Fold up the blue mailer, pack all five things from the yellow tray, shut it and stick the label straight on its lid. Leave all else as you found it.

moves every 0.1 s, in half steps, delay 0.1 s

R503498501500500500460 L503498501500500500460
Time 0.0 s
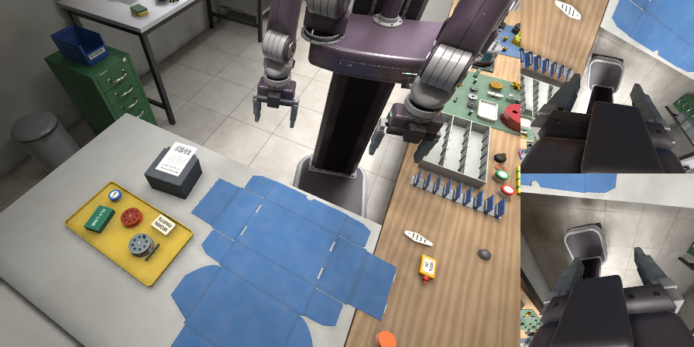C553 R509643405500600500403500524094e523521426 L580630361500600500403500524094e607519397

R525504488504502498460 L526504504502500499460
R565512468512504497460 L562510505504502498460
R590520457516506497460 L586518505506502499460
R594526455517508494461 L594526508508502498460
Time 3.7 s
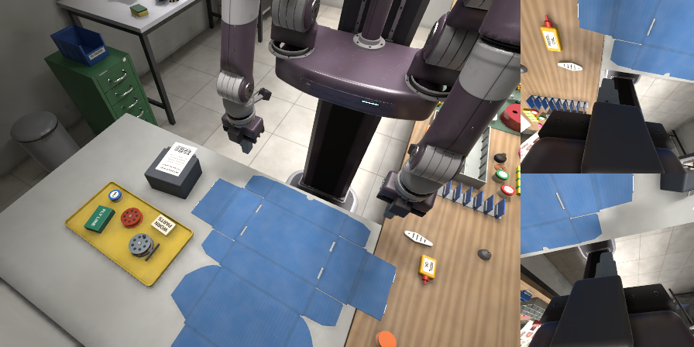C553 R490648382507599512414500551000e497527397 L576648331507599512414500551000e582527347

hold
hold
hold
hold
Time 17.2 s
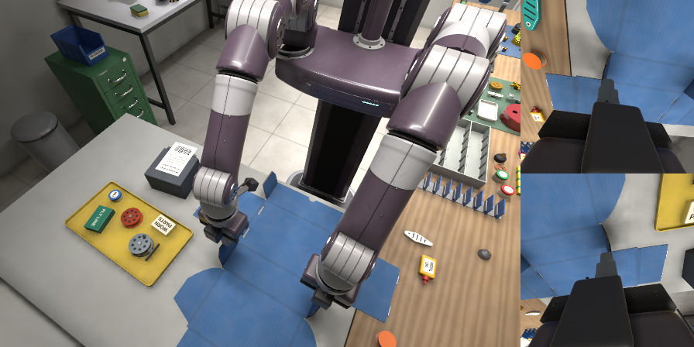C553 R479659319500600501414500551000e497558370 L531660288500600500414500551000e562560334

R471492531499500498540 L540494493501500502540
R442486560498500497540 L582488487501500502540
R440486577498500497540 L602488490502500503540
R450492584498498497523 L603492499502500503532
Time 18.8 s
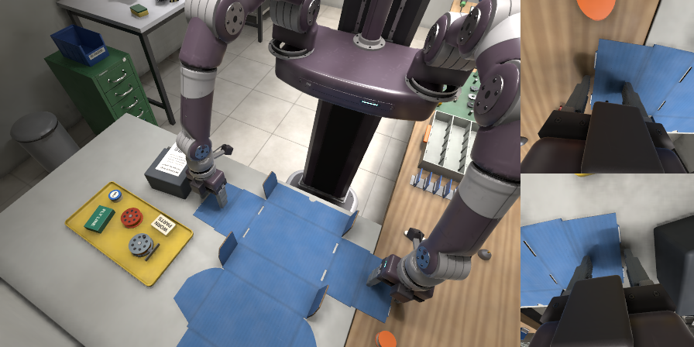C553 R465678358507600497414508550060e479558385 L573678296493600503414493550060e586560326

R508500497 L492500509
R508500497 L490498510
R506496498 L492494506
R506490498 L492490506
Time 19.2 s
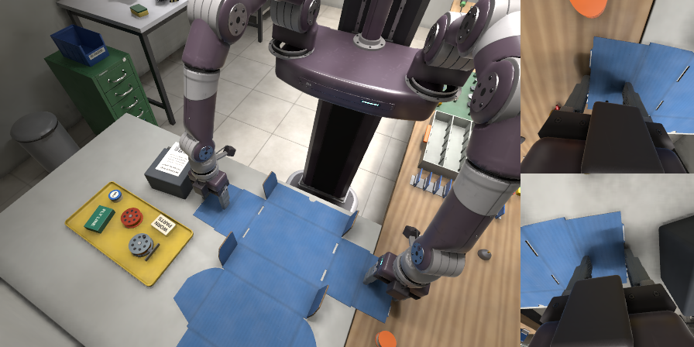C553 R466678358506600497414507550062e480558385 L572678296494600503414493550062e584559327

R509480498496498495500 L493482508505500506500
R510470497495498489500 L492472509507500510500
R515460494 L487462512
R523454491496500495500 L480456517
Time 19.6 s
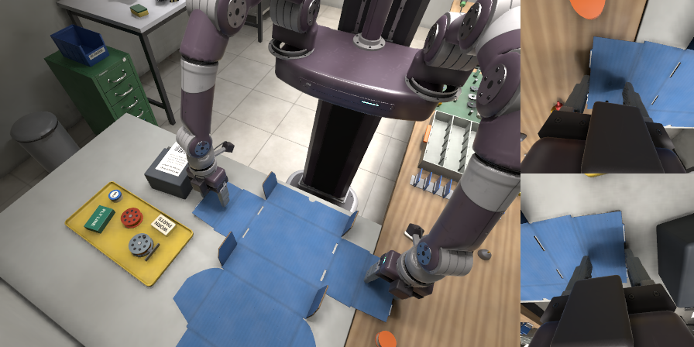C553 R466672357509599495414510550062e480553386 L571672297491599505414490550062e585555328

R531454485 L472454523
R531460485 L471460524
R509476498 L493476510
R481498514 L521496492
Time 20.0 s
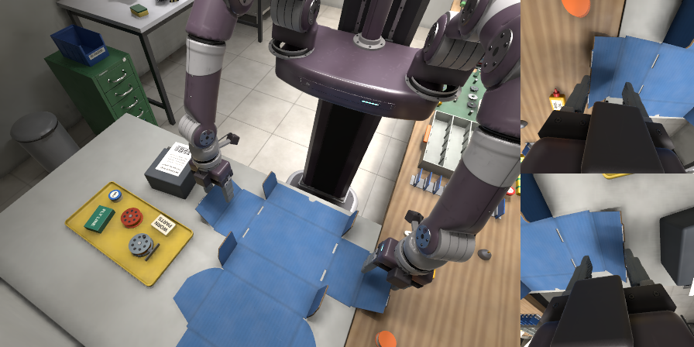C553 R470664356509599495414511550061e484546387 L568664299491599505414490550061e584547331

R468524521 L535524480
R470544520 L536546481
R481534514 L523536491
L508512497
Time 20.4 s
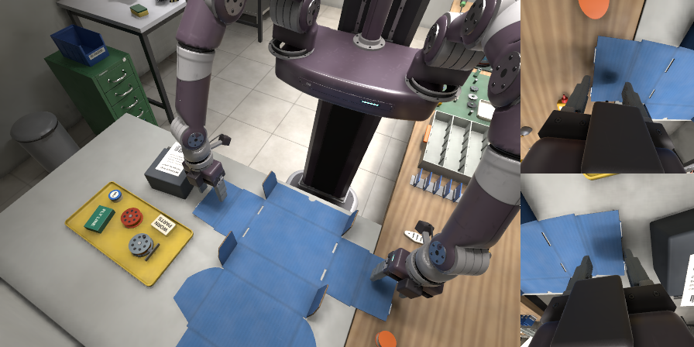C553 R464671359511599494414512549060e479552388 L574671296490599507414488550060e588554327

L501498502498500501500
R502498503
hold
L501500502
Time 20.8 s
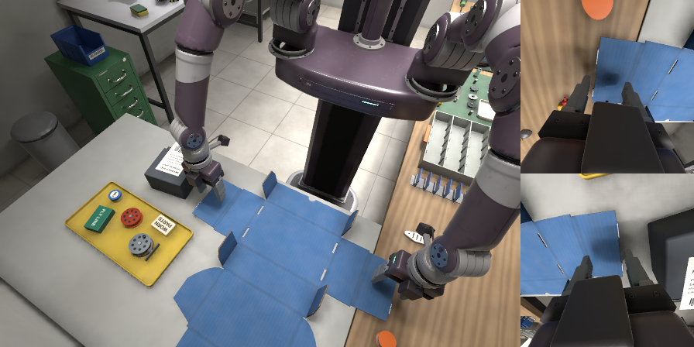C553 R464671359511599494414512549060e479552388 L574671296489599506414488550060e588554327

hold
hold
R502498499 L500498500
hold
hold
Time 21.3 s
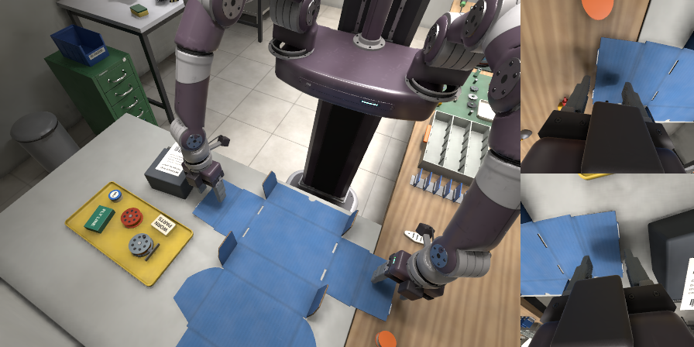C553 R464671359511599494414512550060e479552388 L574671295489599506414488550060e588554327

hold
R502520503 L498520504
R504538502 L495536506
R510532497499500498500 L489530508501500502500
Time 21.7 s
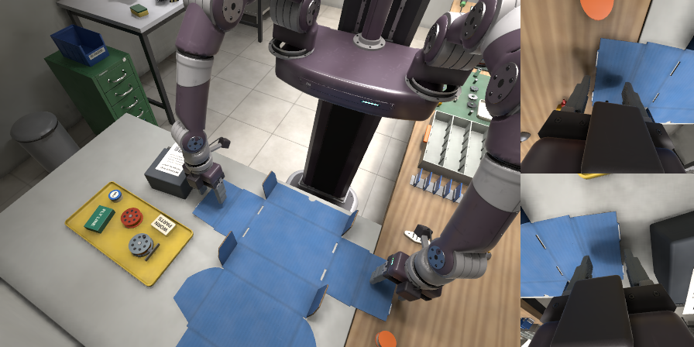C553 R465675359511599494414512549060e478556387 L573675296490599506414488550060e588558326

R514512492498500497500 L486510508501500504500
R514490495494500492500 L487488509504500509500
R513472498491500484500 L490470510508500514500
R520462493488500477500 L483462515514500522500
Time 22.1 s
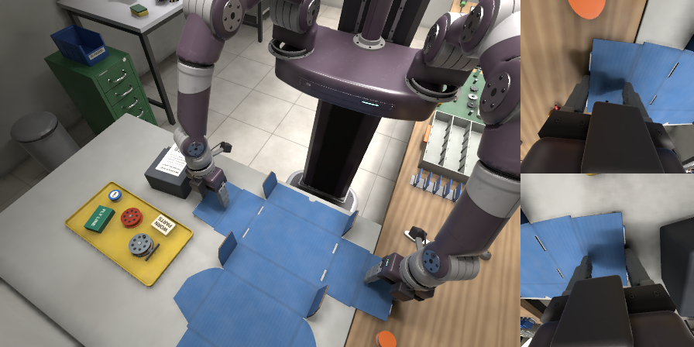C553 R466674357516598491415519549062e478556388 L571674297484598509415482549062e588557326

R528458487485500473500 L474460519516500525500
R535462484489500481500 L468466524511500519500
R533472484496500495495 L470472520503500508495
R528484487507500510500 L475482516495500489500
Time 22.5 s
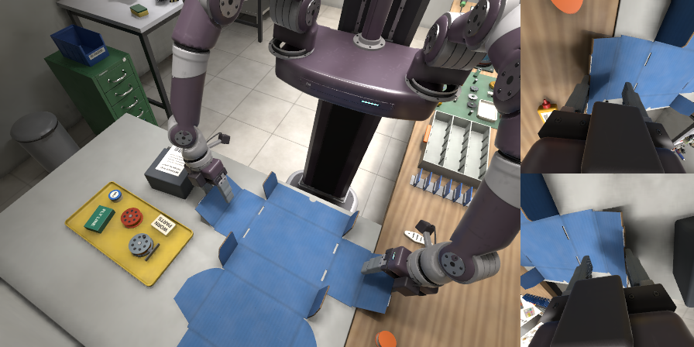C553 R472667354527595485418531548057e479551390 L566666300473595515418469548059e589553328

R521492492515500524485 L479494515487500475483
R514500495519500529500 L487502512483502470500
R508504497517500530475 L493502508483502470476
R504504499513500525500 L497502502485500476500
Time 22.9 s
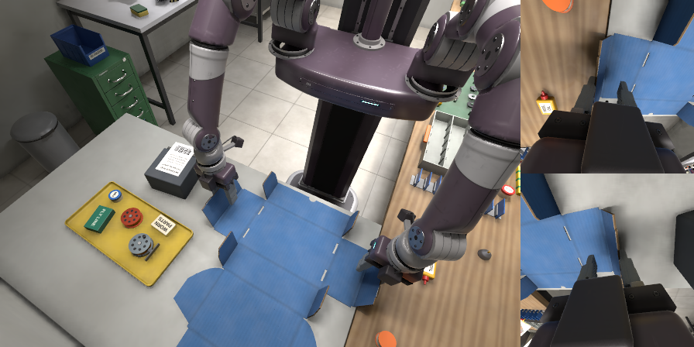C553 R475666353511599495414512550028e485548386 L563666302490599506414488550027e582549331

R504500499509500516500 L498500501491500484500
R503500500504500509500 L498500501494500492500
L498500501498500497500
hold
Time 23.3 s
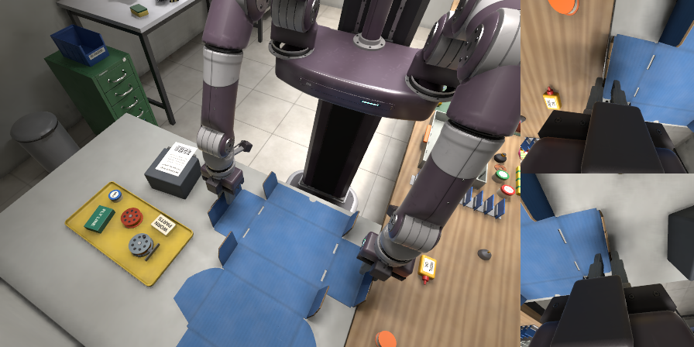C553 R475666353500600500414500550018e491547382 L562666302500600500414500550018e576548334

R501500502500500500482 L501500502500500500482
hold
hold
hold
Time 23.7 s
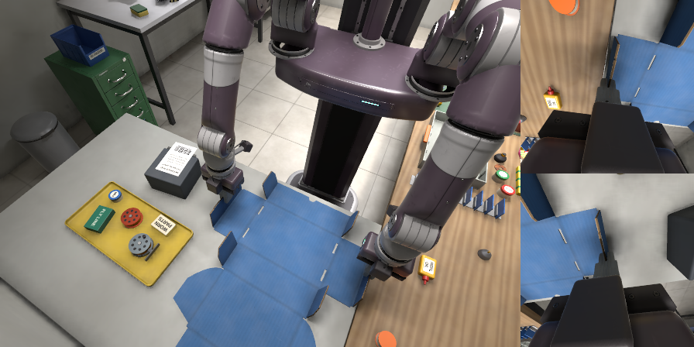C553 R475666353500600500414499550002e491547382 L563666302500600500414501551002e576548334

hold
hold
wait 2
R503482508 L496480515
R508462514499498498500 L493460530
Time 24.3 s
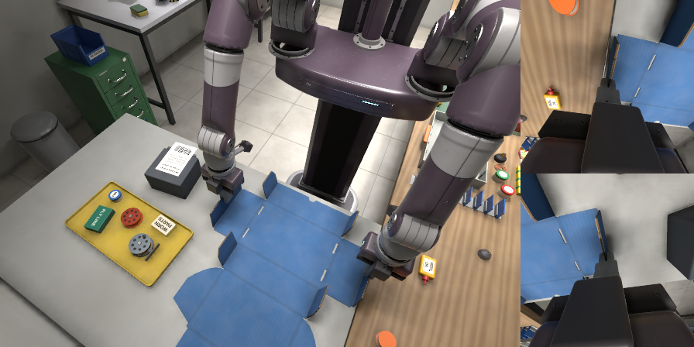C553 R475665353499600501414499550002e491546382 L562665302501600499414501550002e576546335

R513448518 L486448542
R520446517 L480446550502500503500
R529446513 L469446555
R540450508499498496500 L460452557502500503500
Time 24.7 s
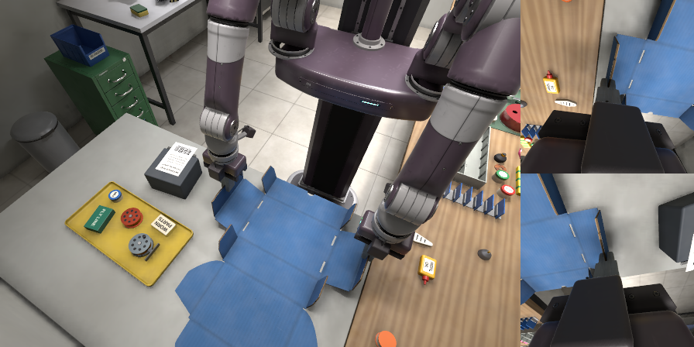C553 R479654357499600501413499549002e495536387 L559653311502600499413502550002e574536343

R547460500 L454462559502498503500
R552470496 L449472560
R554480490 L447484554
R551490485 L453494544
